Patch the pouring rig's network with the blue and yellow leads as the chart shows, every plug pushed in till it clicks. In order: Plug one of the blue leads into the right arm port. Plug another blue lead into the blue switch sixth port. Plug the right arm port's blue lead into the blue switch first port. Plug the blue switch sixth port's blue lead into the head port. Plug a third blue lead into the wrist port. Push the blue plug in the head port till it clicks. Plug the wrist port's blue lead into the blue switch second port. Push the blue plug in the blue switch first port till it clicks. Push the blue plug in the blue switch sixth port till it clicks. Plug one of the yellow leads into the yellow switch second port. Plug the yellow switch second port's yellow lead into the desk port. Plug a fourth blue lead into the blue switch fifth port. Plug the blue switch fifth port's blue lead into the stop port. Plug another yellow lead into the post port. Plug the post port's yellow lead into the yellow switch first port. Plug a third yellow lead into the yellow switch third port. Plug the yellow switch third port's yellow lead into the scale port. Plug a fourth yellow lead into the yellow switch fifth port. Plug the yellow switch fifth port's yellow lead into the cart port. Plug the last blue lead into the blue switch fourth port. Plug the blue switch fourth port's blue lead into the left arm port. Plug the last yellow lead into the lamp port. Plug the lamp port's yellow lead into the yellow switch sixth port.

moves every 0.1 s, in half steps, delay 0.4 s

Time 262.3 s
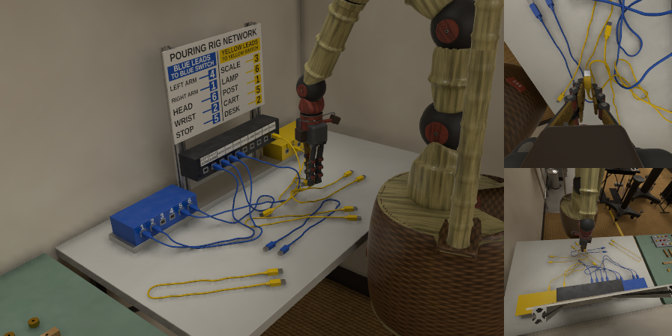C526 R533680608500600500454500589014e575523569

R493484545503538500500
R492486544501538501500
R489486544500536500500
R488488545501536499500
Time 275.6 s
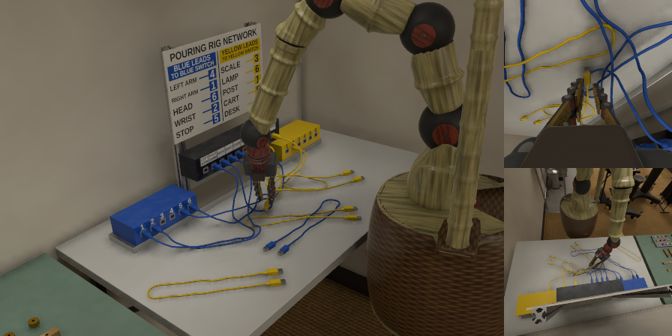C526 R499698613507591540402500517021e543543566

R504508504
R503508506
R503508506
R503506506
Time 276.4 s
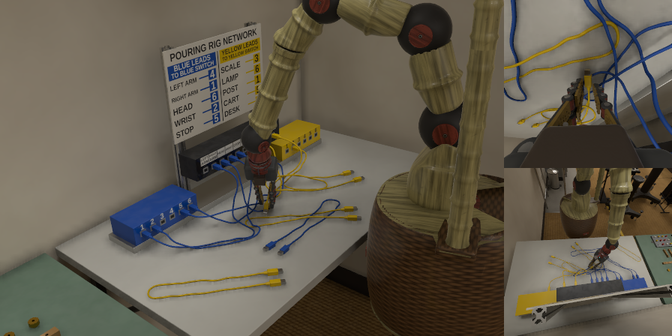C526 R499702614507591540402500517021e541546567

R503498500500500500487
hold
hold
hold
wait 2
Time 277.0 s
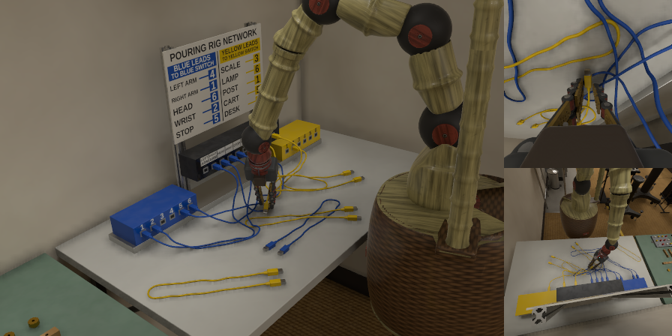C526 R499703615507591540402500517021e541547568

hold
hold
hold
hold
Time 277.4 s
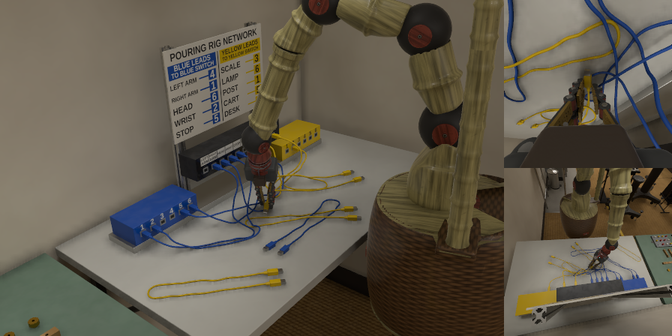C526 R499703615507591540402500517015e541547568

hold
hold
hold
hold
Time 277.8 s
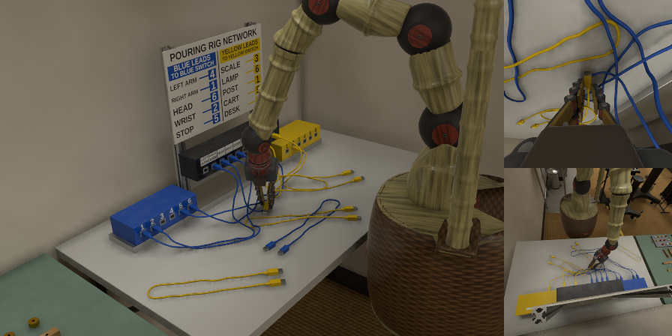C526 R499703615507591540402500517014e541547568

hold
hold
hold
R501498499
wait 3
R503486497496502501500
R503472492493504501500
R506456486489508503500
R515448486487514504500
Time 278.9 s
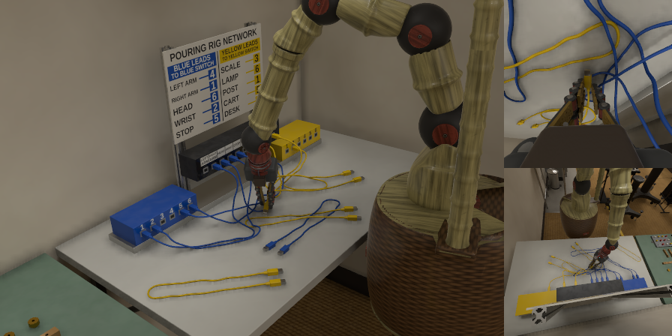C526 R499703614507591540402500517014e540547567

R523446492487522504500
R534452498487530501500
R538458502487536501500
R542464504489538500500
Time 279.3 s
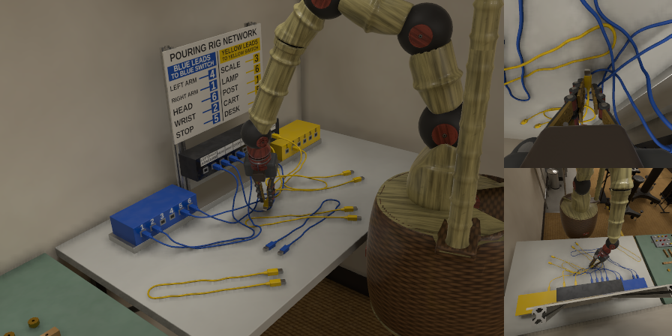C526 R500698613507593536402500520014e543543567

R542468507490538501500
R545472510492538500500
R541476514493540501500
R539482518493540501500
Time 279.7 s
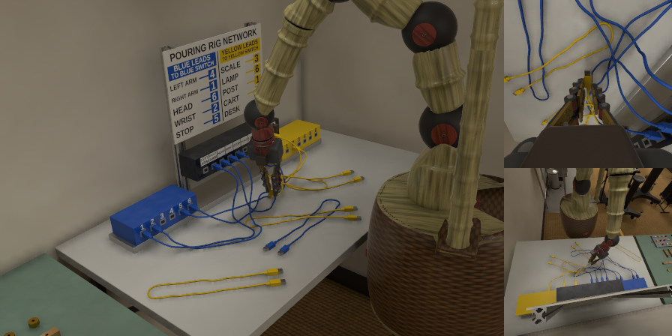C526 R505689612511596526408500538014e549534568

R539488521493540501500
R539490526494538503500
R540492531494538503500
R542492535494538503500
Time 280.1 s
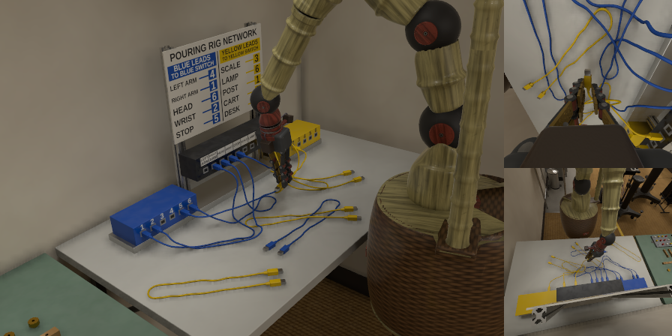C526 R513683614515597516421502562014e555530571

R541494538496536501500
R541494541496534501500
R540496542496532501500
R538496543497532503500
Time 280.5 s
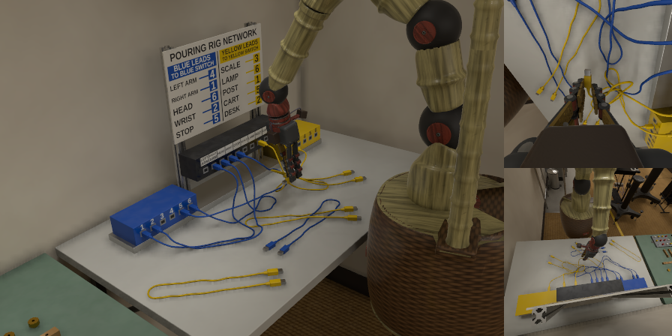C526 R520682619517598507441504581014e559530576

R537496542499532501500
R534494545499532501500
R531496547499532501500
R528498550497534503500
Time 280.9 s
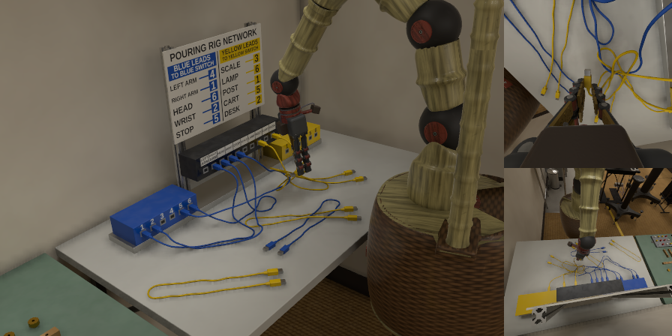C526 R528681628516599499462507592014e563530582

R526502550497534503500
R523504550497534503500
R518506551499534501500
R517506550499534501500
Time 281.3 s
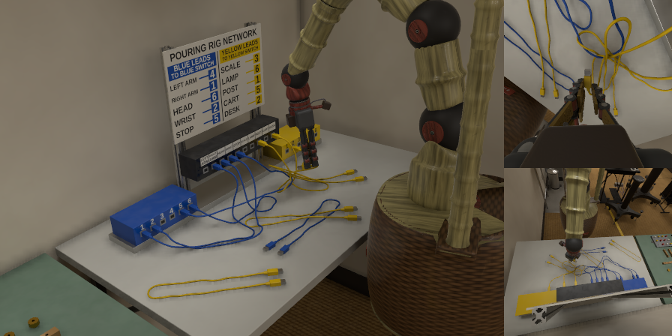C526 R535681637513599494484508598014e567531589

R514510550497532503500
R514510550497530503500
R513512551499530501500
R510514551499530501500
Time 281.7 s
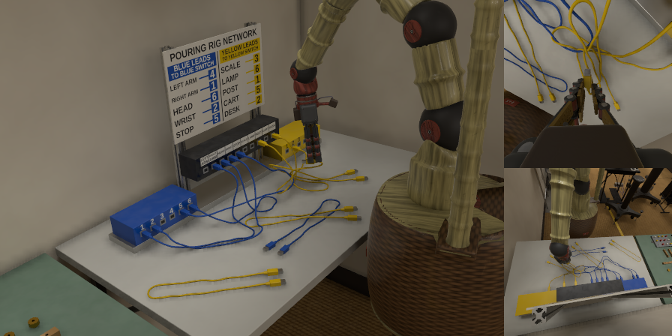C526 R539682649509599488508511599014e570535597

R506516550501530501500
R503516552501528501500
R494514549501524501500
R487516548500520500500
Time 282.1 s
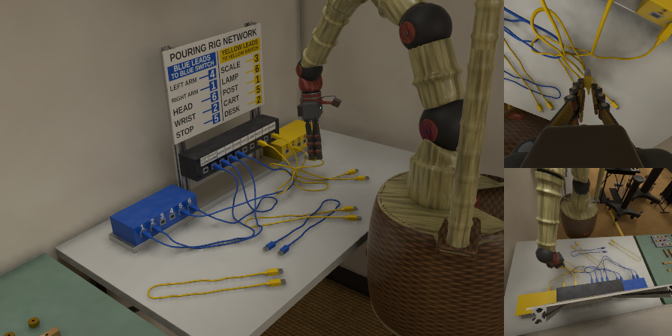C526 R542685660505599484530514594014e572540606

R480518546501518499500
R475516546503518500500
R471514545503516500500
R468512542503512500500
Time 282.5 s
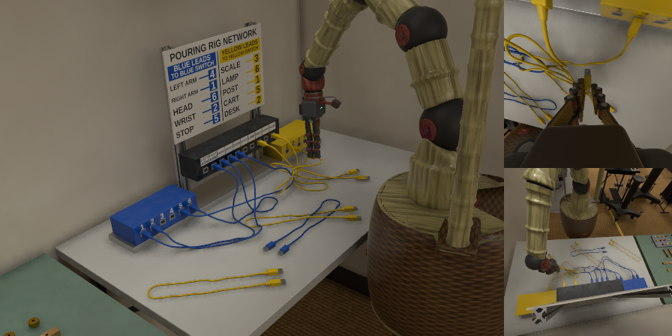C526 R542689671500598483548515586014e573547614

R466508540503510500500
R465506536501510501500
R470502529
R480500519501504501500
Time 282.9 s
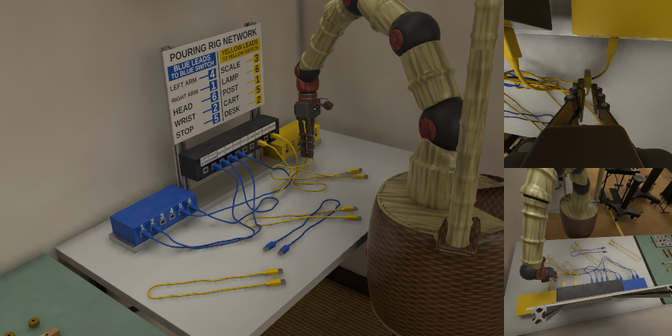C526 R537693680499598483559515580014e570555620

R490496510
hold
hold
hold
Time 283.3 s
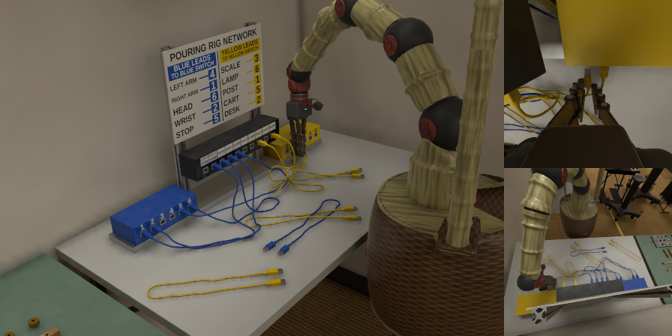C526 R530695688498598483564515576014e567562624

hold
hold
hold
hold
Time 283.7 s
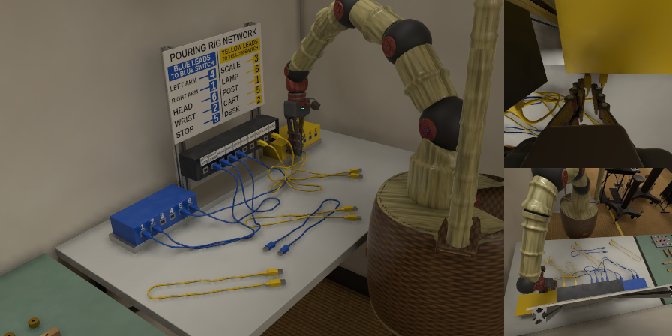C526 R528695690497599483564515575014e566563625

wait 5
R499496496503500497500
hold
R496494496506498497500
R496494496506498497500
R497494497
hold
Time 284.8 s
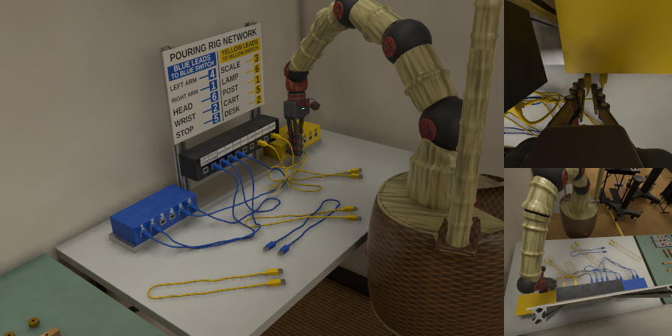C526 R528695689498599484564514575014e566563625

hold
hold
hold
R500494494
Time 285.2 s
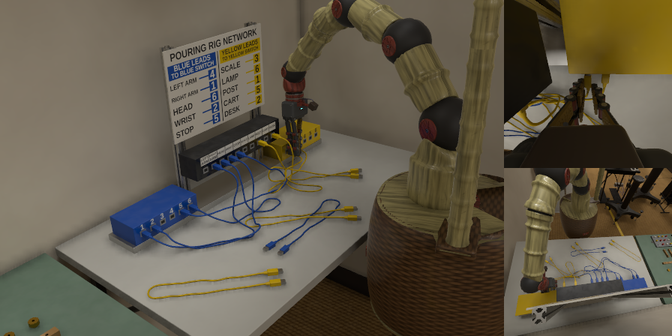C526 R527695689499599486564511576014e565562623

hold
hold
hold
hold
hold
